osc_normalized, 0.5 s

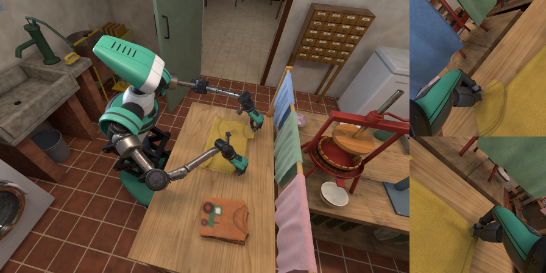R 667 -140 836, 4 0 -100, 100 0 4, 0, tips 17 41 126, 22 48 125, 9 52 128, -12 47 121, -27 49 109. L 726 153 865, 5 0 -100, -94 33 -4, 0, tips 14 -43 125, 21 -53 126, 2 -49 126, -13 -47 122, -28 -49 109. Base. Camera 566 -710 1732, -11 64 -76, 97 23 5

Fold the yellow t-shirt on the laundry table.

[-0.041, -0.003, 0.037, -0.001, -0.042, 0.000, 1.00, 0.000, 0.000, 0.000, 0.000, 0.000, 0.000, 0.000, 0.000, 0.000, 0.000, 0.000, 0.000, 0.000, 0.000, 0.000, -0.122, 0.004, 0.099, -0.006, -0.042, 0.087, 1.00, 0.000, 0.000, 0.000, 0.000, 0.000, 0.000, 0.000, 0.000, 0.000, 0.000, 0.000, 0.000, 0.000, 0.000, 0.000, 0.000, 0.000, 0.000]
